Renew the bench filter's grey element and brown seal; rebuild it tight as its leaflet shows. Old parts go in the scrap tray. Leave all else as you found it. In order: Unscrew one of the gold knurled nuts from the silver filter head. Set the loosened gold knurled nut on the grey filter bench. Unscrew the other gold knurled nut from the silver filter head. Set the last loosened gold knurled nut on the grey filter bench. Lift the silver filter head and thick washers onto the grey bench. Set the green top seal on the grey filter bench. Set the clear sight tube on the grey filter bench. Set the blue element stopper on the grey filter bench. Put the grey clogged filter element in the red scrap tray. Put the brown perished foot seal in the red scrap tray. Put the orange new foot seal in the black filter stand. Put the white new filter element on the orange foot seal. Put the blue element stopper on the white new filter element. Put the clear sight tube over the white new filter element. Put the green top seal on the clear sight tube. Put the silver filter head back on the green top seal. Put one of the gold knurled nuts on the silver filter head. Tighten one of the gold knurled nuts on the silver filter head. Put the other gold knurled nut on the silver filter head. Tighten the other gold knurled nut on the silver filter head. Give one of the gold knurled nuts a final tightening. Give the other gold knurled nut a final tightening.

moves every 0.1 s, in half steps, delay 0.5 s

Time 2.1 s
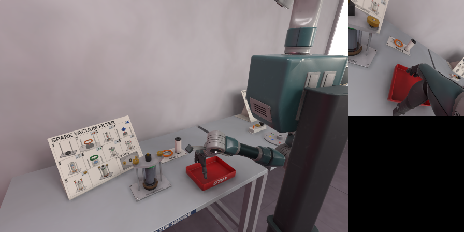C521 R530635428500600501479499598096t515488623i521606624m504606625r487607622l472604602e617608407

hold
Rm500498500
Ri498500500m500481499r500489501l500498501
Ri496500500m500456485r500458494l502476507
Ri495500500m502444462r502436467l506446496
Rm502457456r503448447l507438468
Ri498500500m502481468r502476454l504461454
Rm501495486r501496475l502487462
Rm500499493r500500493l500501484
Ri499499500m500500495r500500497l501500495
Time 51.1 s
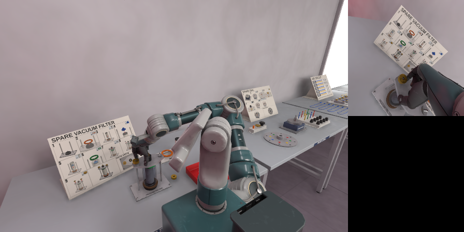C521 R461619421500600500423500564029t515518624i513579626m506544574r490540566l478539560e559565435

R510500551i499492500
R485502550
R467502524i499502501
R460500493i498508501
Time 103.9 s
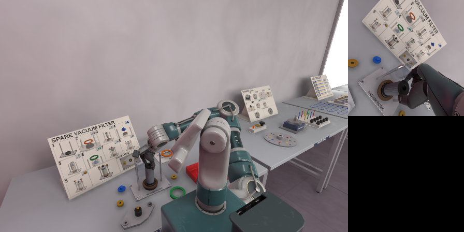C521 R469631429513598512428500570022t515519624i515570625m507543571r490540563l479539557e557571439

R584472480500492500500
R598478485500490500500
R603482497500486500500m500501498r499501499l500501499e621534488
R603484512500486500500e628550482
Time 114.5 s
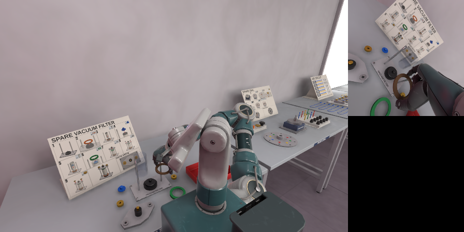C521 R490628421510599514421500562046t515506624i515591626m506544563r490542557l478541551e578576439

R576504570502484499500
R578508569502484499500
R579516567500484500500
R580522562500484500500
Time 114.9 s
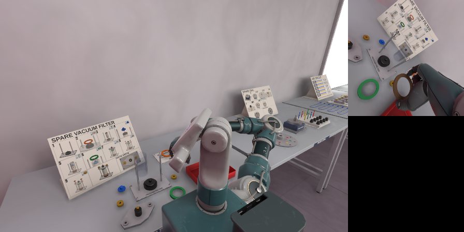C521 R509623433508599515414499552047t515506624i515591626m506545562r490543556l478542551e605589432

R583532549502486499500
R582542533502486499500
R577556509502488499500
R568570489502490499500e537550427
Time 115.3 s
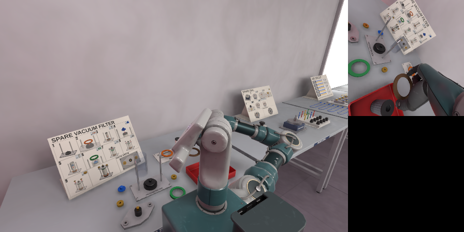C521 R526624448507598516408500540047t515506624i515591626m506545562r490543556l478542550e621603422

R550582477501492498500e529548433
R529586479
R512578484
R504564491500500500500
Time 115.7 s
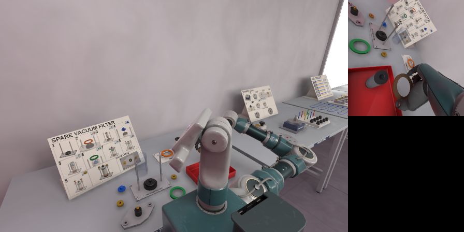C521 R543631459505599516405500530047t515506624i515591626m506545562r490543556l478542550e630613410

R501546496
R499530498
R499516498
hold
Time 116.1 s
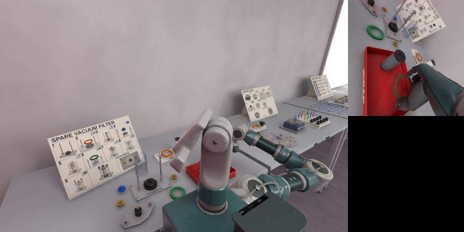C521 R554648457504598517403500524047t515506624i515591626m506545562r490543556l478542550e637622396

hold
hold
R498500499
Rt500509500i500492501
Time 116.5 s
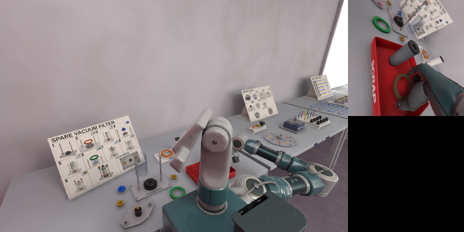C521 R555659456504598517403500524047t515506624i515591626m506545562r490543556l478542550e638623392

Rt500503500i500497500
Rt500499500i500501500
Rt500498500i500501500
Rt500498500i500502500
Rt500498500i500502500
Rt500492500i500505500m500499502r500499502l500499501
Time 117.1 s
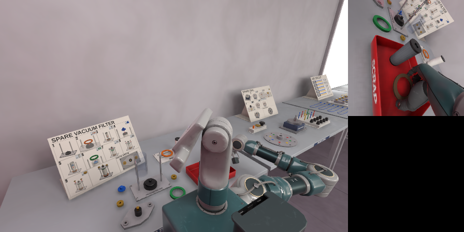C521 R555660456504598517403500524047t515506624i515591626m506545562r490543556l478542550e638623392

Rt500492500i500505500m500499506r500497503l501497503
Ri500503500m500500507r500498506l500499504
Rm500500506r500499504l501498504
R499496498m500500506r500500503l501499505
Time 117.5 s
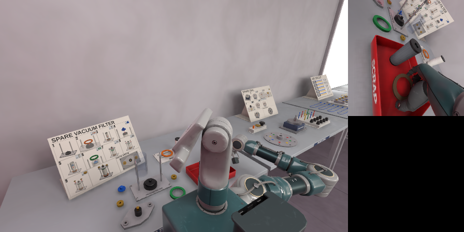C521 R555660456504598517403500524050t515504624i515593626m506545562r490543556l478542550e638623392

R499482498m500499505r500500502l501499504
R498466499r500500502l500500503
R487448504r500500502
R474436512r500500502l500500502
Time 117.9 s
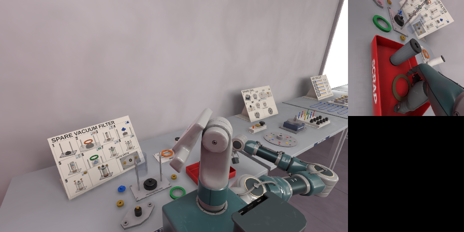C521 R555660456504598517403500524061t515496624i515598625m506544568r490540560l478540554e638623392

R454434521500506500500r500500502
R434444531500512500500r500500502
R417460538500518500500
R410478542500522500500
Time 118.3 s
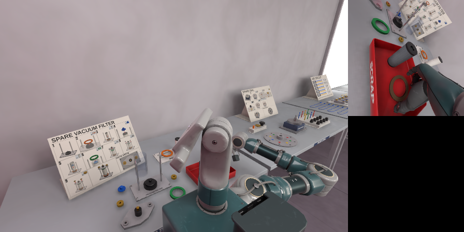C521 R555655456504598517403500525060t515495624i515598625m506543574r490540563l479539558e638623393

R408492543500524500500
R408502543500528500500e437454572
R409510545502530501500
R412510548502530501500
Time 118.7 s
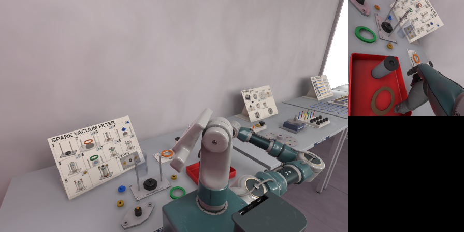C521 R544642462505598517405500530060t515495624i515598625m506543574r490540566l479539560e633616405

R413512552500530500500
R416512555502530499500
R416512555502528499500
R418512555502526499500e404476542
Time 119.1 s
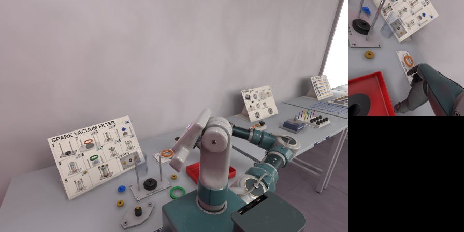C521 R525641472509599514412501548060t515495624i515598625m506543574r490540566l479539560e620606423

R422514554502522499500
R431516549502518501500
R448522538502514501500
R465526524502510501500
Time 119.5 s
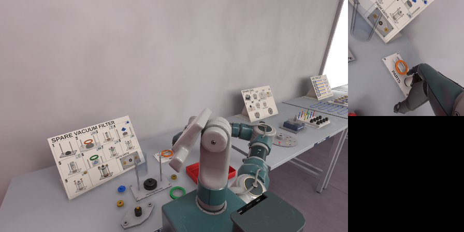C521 R506644483512599513425501566060t515495624i515598625m506543574r490540566l479539560e601599437

R482524511
R497520503
R501514498
hold
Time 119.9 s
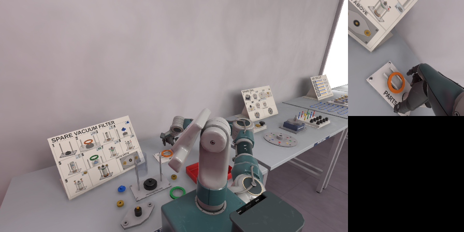C521 R490647495513599511435501576060t515495624i515598625m506543574r490540566l479539560e581595445

hold
hold
hold
R499512498499500498500
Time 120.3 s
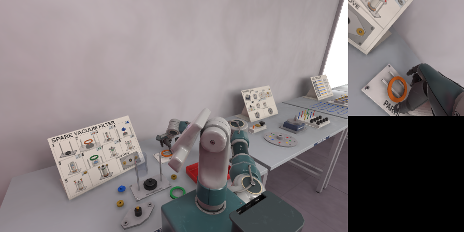C521 R487652497513599511438500578060t515495624i515598625m506543574r490540566l479539560e575597447

R498526499
R498528499
R499520498
R501510498
R501504496
R499500496
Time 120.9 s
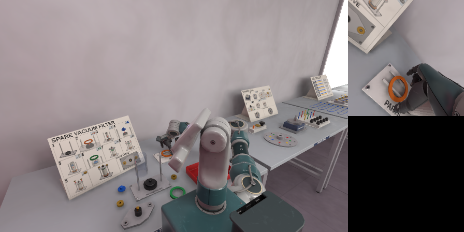C521 R487653497514598511438500578060t515495624i515598625m506543574r490540566l479539560e575598447

Re498492499
hold
hold
hold
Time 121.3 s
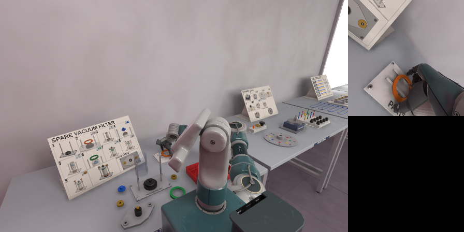C521 R487658497514598511438500578060t515495624i515598625m506543574r490540566l479539560e575600448

Rt500503500i500498500
Rt500505500i500495500
Rt500505500
Rt500505500i500496500
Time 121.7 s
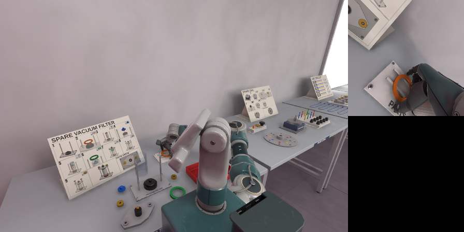C521 R487658497514598511438500578060t515495624i515598625m506543574r490540566l479539560e574599447

Rt500505500i500496500
Rt500505500i500496500
Rt500505500i500496500
Rt500502500i500498500
Rt500506500i500494500m500500499r500500499l500500498
Rt500511500i501489500m500500497r500500497l501500497
R499496498t500512500
R499482498t500514500i501487500m500500497r500500497l501501497
R498464494m500500497r500500497
R494442481m500500497l501500498
R488428466t501513500m500500497r500500497l500500498
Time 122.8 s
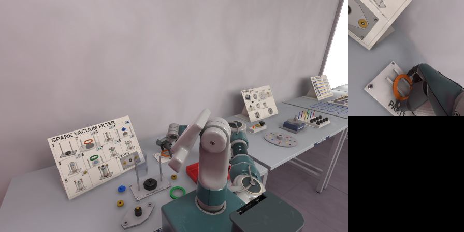C521 R487658497514598511438500578048t515504624i515591625m506543574r490540566l479539560e574599447

R479424448500498500500
R470430432m500500497r500500497l500500498
R463434423500496500500e479460493
R458440420m500500497r500501498l500501498e473460493
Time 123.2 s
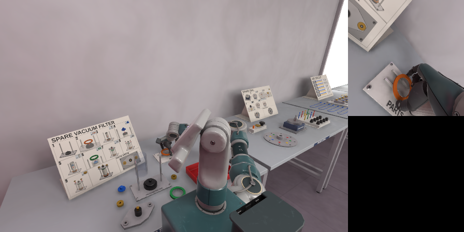C521 R487655497514598511438500578047t515505624i515589625m506543570r490540562l479540556e575598447

R455442421500494500500e467462493
R452446420498494499500
R453448418498494499500m500501499r499501499l500501499
R455452415500492500500
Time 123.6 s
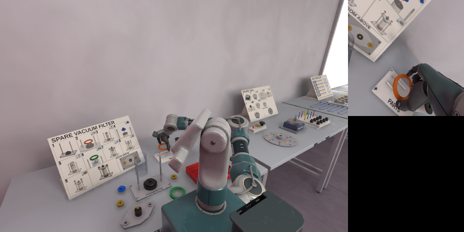C521 R483640487514598511437500578047t515505624i515589625m506544567r490540559l479540554e574592446

R461462409500492500500
R469474405500494500500t501513500i500487500m500501499r500502499e467468487
R483496405500494500500e476476488
R497518409e488488493
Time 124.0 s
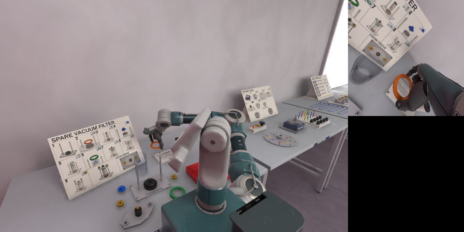C521 R474628471513598511434500575047t515505624i515589625m506544564r491541557l479541552e567583444

R512546418498496501500e494502500
R519564428498496501500
R521580444
R518586460
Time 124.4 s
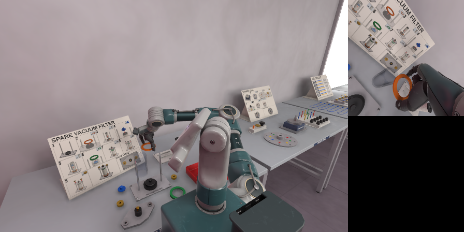C521 R465620452513598512431500572047t515505624i515589625m506545563r490542556l478541551e559576442

R510578476
R504564486
R502546491e491516507
R501530496
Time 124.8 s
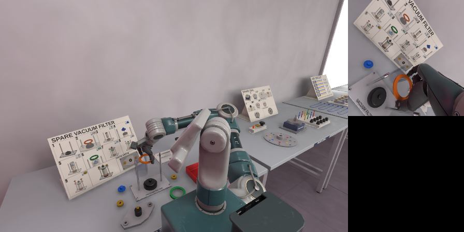C521 R466628435512599512428500570047t515505624i515589625m506545562r490543556l478541551e557575441

R499514498
R499506498
hold
hold
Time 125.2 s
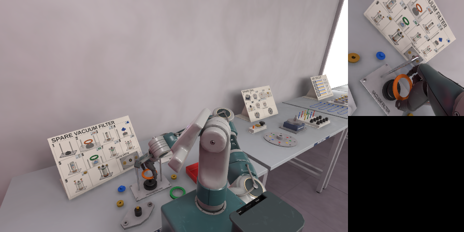C521 R469645430512599512428500569047t515505624i515589625m506545562r490543556l478541551e555582444

hold
R499514496
R499526496
R501532496
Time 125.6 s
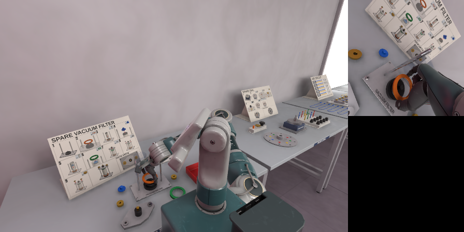C521 R469649430512599512428500569047t515505624i515589625m506545562r490543556l478541551e554583445

R501526496
R499522496
R499518498
R499510498
R499504498
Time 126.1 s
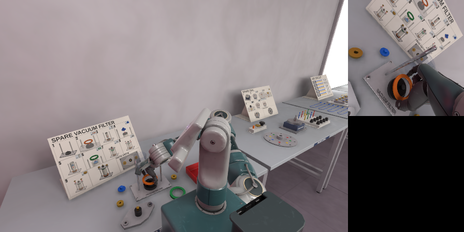C521 R469652429512599512428500569047t515505624i515589625m506545562r490543556l478541551e553585445

hold
hold
R499500498
hold
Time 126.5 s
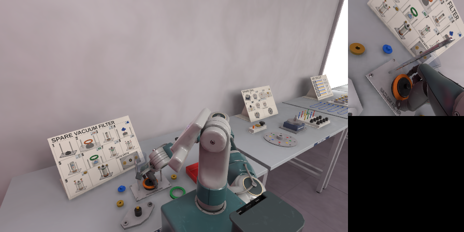C521 R469657429512599512428500569047t515505624i515589625m506545562r490543556l478541551e552588446

hold
hold
R499500498
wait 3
Rt500513500
Rt500506500i501494500
Rt500499500i500501500
hold
Rt500498500i500502500
Rt500498500i500502500
Rt500497500i500503500
Rt500493500i500507500m500499505r500499502l501498502
Rm500499506r500498506l500498505
Rm500500506r500499504l501498505
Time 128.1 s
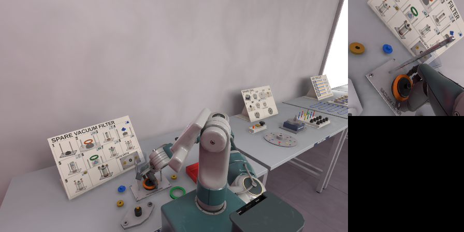C521 R469657429512599512428500569051t515503624i515592625m506545562r490543556l478541551e552588446

Rm500500506r500499503l500499503
R499488496m500500505r500498504l500500502
R499472498i500499500m500499505l500500502
R498448499
R496424501r500500502l501500502
R493406504499502498500e516452483
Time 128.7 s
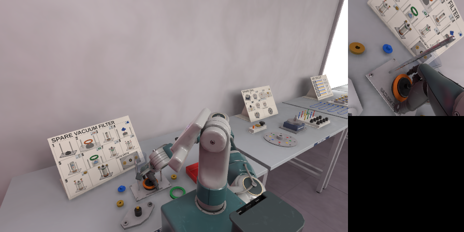C521 R469657429512599512428500569061t515495624i515599625m506544568r490541560l478539555e552588446

R490396509r500501501l500500502
R488392516500502500500r500501501l500500501
R491394527
R499404542502504499500
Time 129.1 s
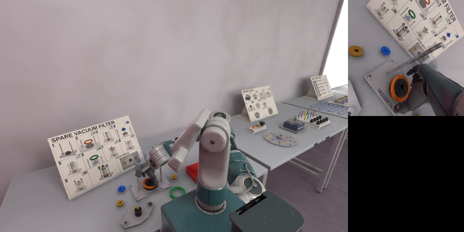C521 R469651430511599512428500569061t515495624i515598625m506544574r490539564l478539558e553586445

R508416556e526478488
R520436571
R535458586500504500500
R545480593
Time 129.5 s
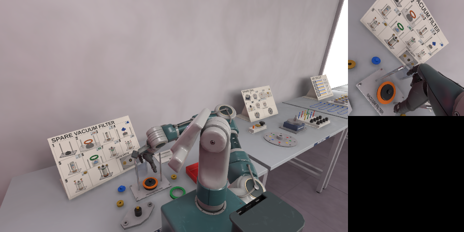C521 R467630432512599511429501570060t515495624i515598625m506543574r490540566l479539559e556576442

R550494594502504499500
R553506591e552528506
R555514590502502499500e551528504
R555518590502504499500e547530503
